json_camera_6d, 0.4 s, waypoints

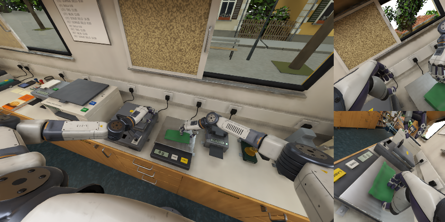R 132 159 738, -10 68 72, -95 -28 14, 46, tips 15 17 124, 21 77 125, 4 77 125, -13 77 121, -28 80 109. L -90 32 654, 43 22 88, -35 93 -6, 25, tips 15 -27 125, 21 -66 125, 4 -66 125, -12 -67 122, -28 -69 109. Base. Head 18 45. Camera 1567, 0 -71 -71
{"right": {"position": [0.132, 0.159, 0.738], "rotation": [-0.299, 0.672, -0.677, -0.949, -0.284, 0.137], "gripper": 0.046, "thumb": [0.015, 0.017, 0.124], "index": [0.021, 0.077, 0.125], "middle": [0.004, 0.077, 0.125], "ring": [-0.013, 0.077, 0.121], "little": [-0.028, 0.080, 0.109]}, "left": {"position": [-0.090, 0.032, 0.654], "rotation": [0.834, 0.281, -0.474, -0.350, 0.935, -0.062], "gripper": 0.025, "thumb": [0.015, -0.027, 0.125], "index": [0.021, -0.066, 0.125], "middle": [0.004, -0.066, 0.125], "ring": [-0.012, -0.067, 0.122], "little": [-0.028, -0.069, 0.109]}, "base": [0.000, 0.000, 0.000], "head": [0.315, 0.785]}

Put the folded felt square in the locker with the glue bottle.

{"right": {"position": [0.132, 0.165, 0.745], "rotation": [-0.299, 0.676, -0.674, -0.949, -0.282, 0.139], "gripper": 0.045, "thumb": [0.015, 0.017, 0.124], "index": [0.021, 0.078, 0.125], "middle": [0.004, 0.077, 0.125], "ring": [-0.013, 0.078, 0.121], "little": [-0.028, 0.080, 0.109]}, "left": {"position": [-0.090, 0.033, 0.654], "rotation": [0.834, 0.281, -0.475, -0.350, 0.935, -0.062], "gripper": 0.025, "thumb": [0.015, -0.026, 0.124], "index": [0.021, -0.066, 0.126], "middle": [0.004, -0.066, 0.125], "ring": [-0.013, -0.067, 0.122], "little": [-0.028, -0.068, 0.110]}, "base": [0.000, -0.001, 0.000], "head": [0.315, 0.785]}
